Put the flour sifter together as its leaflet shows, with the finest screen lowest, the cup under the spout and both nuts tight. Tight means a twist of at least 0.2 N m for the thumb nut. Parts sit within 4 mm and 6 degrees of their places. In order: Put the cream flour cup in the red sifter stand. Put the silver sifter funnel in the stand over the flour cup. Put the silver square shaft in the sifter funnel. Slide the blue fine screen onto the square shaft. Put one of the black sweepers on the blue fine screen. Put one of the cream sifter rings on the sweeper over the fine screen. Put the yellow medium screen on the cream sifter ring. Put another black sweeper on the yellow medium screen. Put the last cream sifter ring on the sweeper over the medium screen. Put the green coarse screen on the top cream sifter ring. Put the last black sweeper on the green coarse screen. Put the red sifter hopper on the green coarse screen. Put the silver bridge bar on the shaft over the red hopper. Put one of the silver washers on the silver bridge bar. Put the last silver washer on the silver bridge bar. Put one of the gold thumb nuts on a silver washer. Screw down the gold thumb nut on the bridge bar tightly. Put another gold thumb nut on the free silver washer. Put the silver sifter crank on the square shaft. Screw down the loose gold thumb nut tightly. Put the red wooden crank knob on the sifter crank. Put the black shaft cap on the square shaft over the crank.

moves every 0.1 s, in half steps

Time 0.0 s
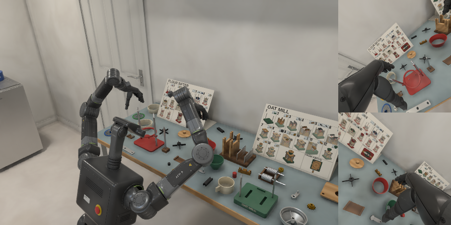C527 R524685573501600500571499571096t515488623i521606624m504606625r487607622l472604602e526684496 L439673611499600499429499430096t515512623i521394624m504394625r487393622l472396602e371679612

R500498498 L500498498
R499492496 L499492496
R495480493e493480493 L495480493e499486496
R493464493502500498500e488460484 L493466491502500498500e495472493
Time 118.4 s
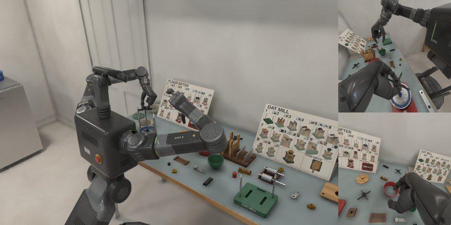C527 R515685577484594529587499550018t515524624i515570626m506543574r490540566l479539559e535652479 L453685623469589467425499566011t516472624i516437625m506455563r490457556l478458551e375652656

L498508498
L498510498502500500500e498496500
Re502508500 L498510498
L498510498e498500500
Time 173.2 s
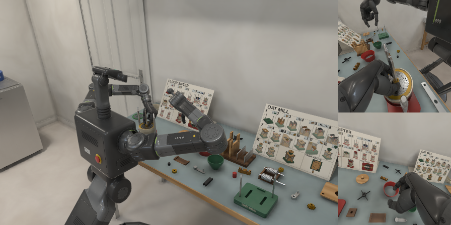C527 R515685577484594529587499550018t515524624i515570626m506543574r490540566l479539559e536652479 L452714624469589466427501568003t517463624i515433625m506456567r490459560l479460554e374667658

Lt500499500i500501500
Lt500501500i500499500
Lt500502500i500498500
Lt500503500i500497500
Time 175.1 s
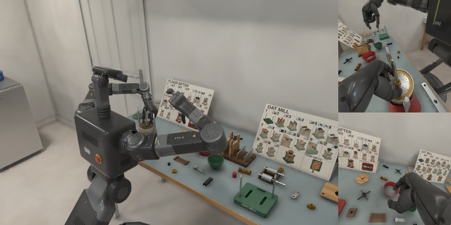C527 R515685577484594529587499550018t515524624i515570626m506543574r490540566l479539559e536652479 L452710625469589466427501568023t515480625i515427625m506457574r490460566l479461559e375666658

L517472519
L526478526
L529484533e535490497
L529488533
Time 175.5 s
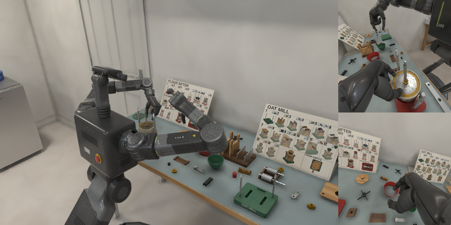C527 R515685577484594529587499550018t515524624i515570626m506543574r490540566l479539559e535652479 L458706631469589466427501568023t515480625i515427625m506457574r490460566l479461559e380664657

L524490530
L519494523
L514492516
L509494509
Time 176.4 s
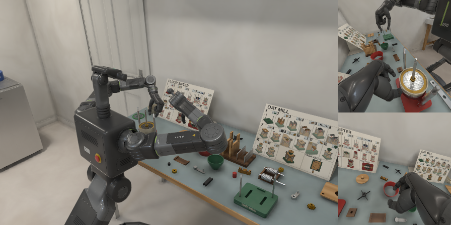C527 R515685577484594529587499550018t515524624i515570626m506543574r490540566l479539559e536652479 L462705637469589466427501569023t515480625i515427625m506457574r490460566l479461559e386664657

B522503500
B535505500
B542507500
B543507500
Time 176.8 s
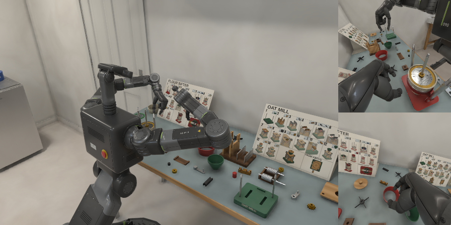C527 R523685588484594529587499550018t515524624i515570626m506543574r490540566l479539559e543652490 L470705647469589466427500568023t515480625i515427625m506457574r490460566l479461559e395664668

B536505500
B522503500
hold
hold
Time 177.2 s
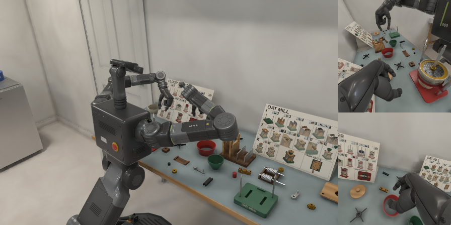C527 R530685598484594529587500550018t515524624i515570626m506543574r490540566l479539559e550652498 L477705657469589466427501569023t515480625i515427625m506457574r490460566l479461559e400663677

hold
hold
hold
hold
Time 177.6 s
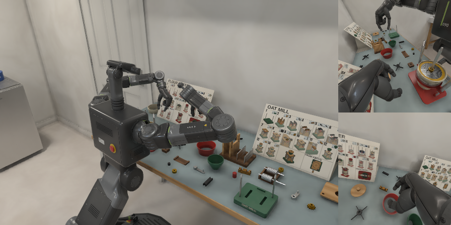C527 R529685596484594529587499550018t515524624i515570626m506543574r490540566l479539559e549652498 L476705655469589466427501569023t515480625i515427625m506457574r490460566l479461559e400664676

hold
hold
hold
hold
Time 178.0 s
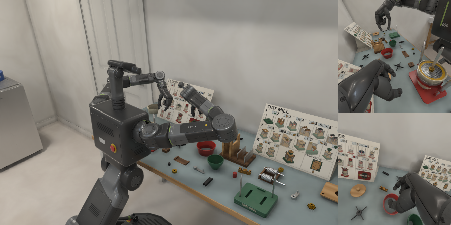C527 R529685596484594529587499550018t515524624i515570626m506543574r490540566l479539559e550652498 L476704656469589466427501569023t515480625i515427625m506457574r490460566l479461559e400663676

L506502491
L513506480
L522510465
L528512454
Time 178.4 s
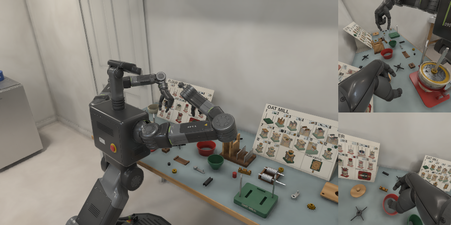C527 R529685597484594529587500550018t515524624i515570626m506543574r490540566l479539559e550652498 L479706652469589466427501569023t515480625i515427625m506457574r490460566l479461559e403664676

L535518443500498500500
L540520438e537504494
L543522436500498500500
L543522434
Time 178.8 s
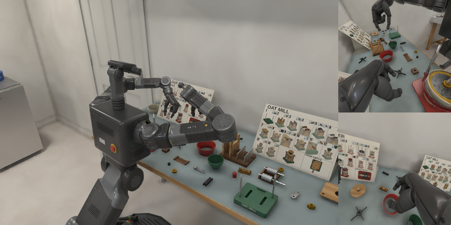C527 R529685596484594529587500550018t515524624i515570626m506543574r490540566l479539559e550652498 L488710640469589466427500568023t515480625i515427625m506457574r490460566l479461559e410666675

L541522434500498500500
L539522433e545504485
L537526435
L532532440500498500500
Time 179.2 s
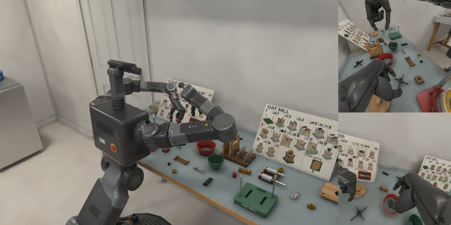C527 R529685596484594529587499550018t515524624i515570626m506543574r490540566l479539559e549652498 L497715626469589466426500567023t515480625i515427625m506457574r490460566l479461559e420667672

L523548447
L513558456e524526490
L506566462
L503564468
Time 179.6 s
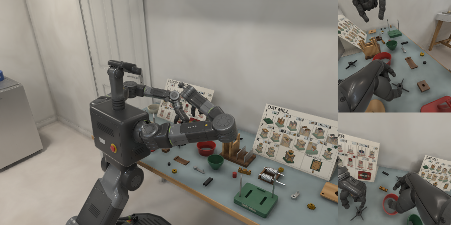C527 R529685596484594529587500550018t515524624i515570626m506543574r490540566l479539559e550652498 L501727617468588466426499567023t515480625i515427625m506457574r490460566l479461559e426673670

L501556480
L499548492
L498532498e503514496
L498520500
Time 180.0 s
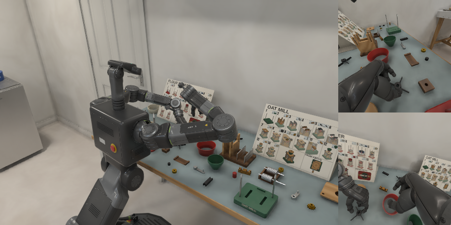C527 R529685596484594529587499550018t515524624i515570626m506543574r490540566l479539559e550652498 L501738614468588465426500567023t515480625i515427625m506457574r490460566l479461559e427679668

hold
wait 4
L498498502
hold
hold
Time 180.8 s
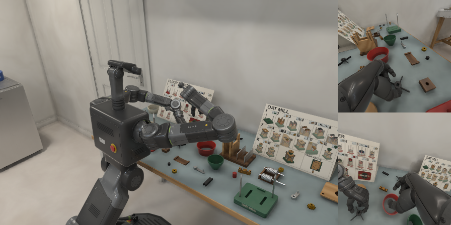C527 R529685596484594529587500550018t515524624i515570626m506543574r490540566l479539559e550652498 L502739614469588466426500567023t515480625i515427625m506457574r490460566l479461559e427679668

hold
L496502499
L496506499
L496510499
L498514502
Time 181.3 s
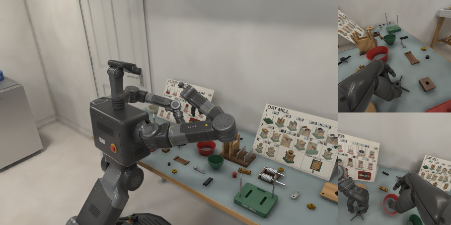C527 R529685596484594529587500550018t515524624i515570626m506543574r490540566l479539559e550652498 L501741614469588466426500567023t515480625i515427625m506457574r490460566l479461559e427680668

L498518502
L498520500
L496516499
L498512500
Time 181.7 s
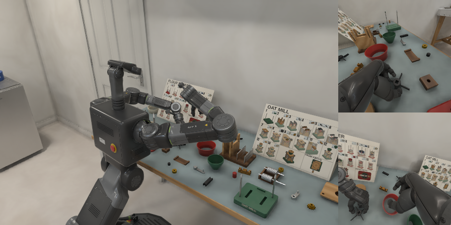C527 R529685596484594529587500550018t515524624i515570626m506543574r490540566l479539559e550652498 L501745614468588465426500567023t515480625i515427625m506457574r490460566l479461559e428683667

L498508502
L498506500
hold
hold
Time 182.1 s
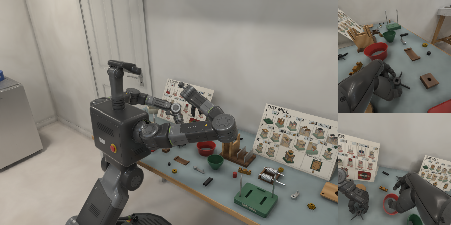C527 R529685596484594529587500550018t515524624i515570626m506543574r490540566l479539559e550652498 L501746614469588466426500567023t515480625i515427625m506457574r490460566l479461559e428684667

hold
Lt500494500i500505500
hold
Lt500494500i500505500
Lt500495500i500505500
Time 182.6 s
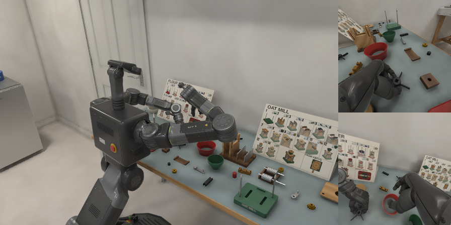C527 R529685596484594529587500550018t515524624i515570626m506543574r490540566l479539559e550652498 L501746614469588466426500567015t515474625i515431625m506457574r490460566l479461559e428684667

Lt500495500i500505500
Lt500495500i500505500
Lt500499500i500501500
Lt500495498i500505498m500500499r500500499
Lt500491497i501509497m500500497r500500497l500500498
Lt501488496i502512496l501500497
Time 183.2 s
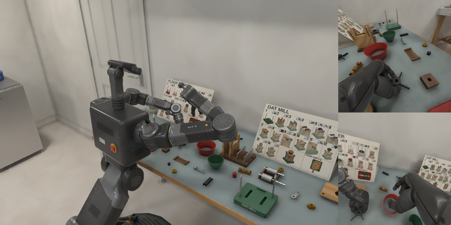C527 R529685596484594529587500550018t515524624i515570626m506543574r490540566l479539559e550652498 L501746614469588466426500567010t515471624i515435625m506456572r490460564l479461558e428684667

Lm500500497r500500497
Li502510497m500500497r500500497l501499497
Lm500500497
Lm500500497r500500497l500500498
Lm500500497r500500497l500500498
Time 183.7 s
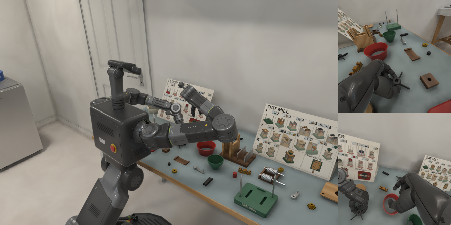C527 R529685596484594529587500550018t515524624i515570626m506543574r490540566l479539559e550652498 L501746614469588466426500567009t515470624i516435625m507456568r491460561l479460555e428684667

L498496500
L498486500m500500497r500499497l500499498
L498472500
L498454502e497470508
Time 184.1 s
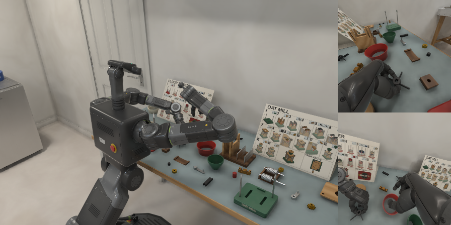C527 R529685596484594529587500550018t515524624i515570626m506543574r490540566l479539559e550652498 L501744614469588466426500567009t515470624i516435625m507456565r491459558l479460552e427682667

L495438503m500499498r499499499l500499499
L489426508
L482420513
L475420518r500499499l500499499e469454515
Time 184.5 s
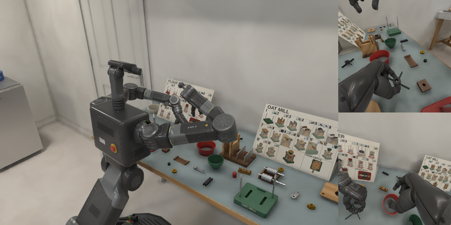C527 R529685596484594529587499550018t515524624i515570626m506543574r490540566l479539559e550652498 L500730616469589466426500567010t515470624i516435625m507455563r490458557l478459552e424674670

L468420523
L468422525
L468422523
L468420521e468460509
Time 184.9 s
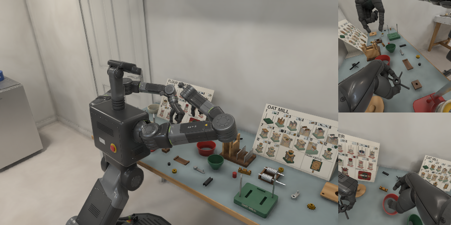C527 R529685596484594529587500550018t515524624i515570626m506543574r490540566l479539559e550652498 L494714620469589466425500567010t515470624i516435625m507455563r490458556l478458551e417666673

L468420521500502500500
L468420521
L468422523e469466503
Re500500500 L462426524
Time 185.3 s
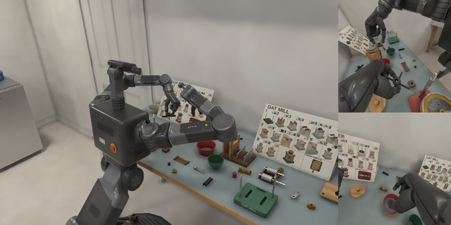C527 R529685596484594529587500550018t515524624i515570626m506543574r490540566l479539559e549651498 L487697625469589466426500567010t515470624i516435625m507455563r490458556l478458551e410658674

L452432521e457470505
L442446519
L436442520
L430450521
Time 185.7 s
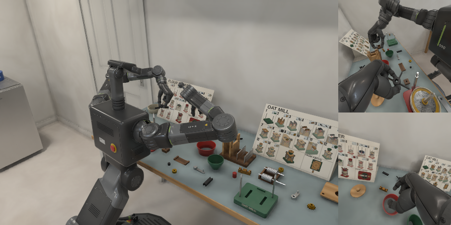C527 R529685596484594529587499550018t515524624i515570626m506543574r490540566l479539559e549652498 L476685629469589466426500567010t515470624i516435625m507455563r490458556l478458551e399654675

L428452517
L429464501t502490497r500499500e438490498
Re500502500 L430480481
L432494467
